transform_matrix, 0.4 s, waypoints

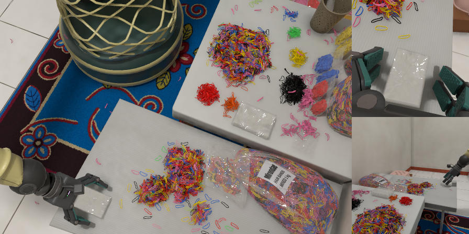R 753 -326 -19, 39 38 -84, 71 -71 1, 101. Camera 892 -132 892, -31 15 -94, 39 92 2
matrix: 0.590 0.705 0.393 0.753 0.594 -0.709 0.381 -0.326 0.547 0.008 -0.837 -0.019; gripper: 0.101

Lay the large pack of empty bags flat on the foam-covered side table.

matrix: 0.590 0.704 0.395 0.748 0.593 -0.710 0.381 -0.284 0.549 0.010 -0.836 0.090
